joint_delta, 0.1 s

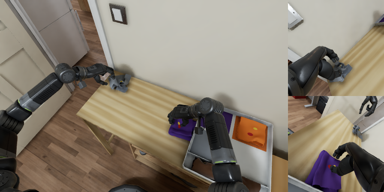R joints 63 18 -53 58 87 -81 -66, 554 -73 882, 0 1 -100, -7 100 1, 31, tips 15 23 125, 24 69 125, 7 69 125, -10 40 66, -21 39 60. L joints 44 61 -34 94 76 -46 -2, 573 333 993, 29 -20 -94, -88 34 -34, 33, tips 15 -23 124, 24 -71 125, 6 -71 125, -10 -40 66, -21 -39 59. Torso joints 312. Base. Camera 182 -123 1613, 50 31 -81, 47 -88 -5

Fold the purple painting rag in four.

R507505512514511487513499t500500500i500500500m499501500r500500499l500500500 L500500500500500500500499t500500500r500500500l501500500 B500500500
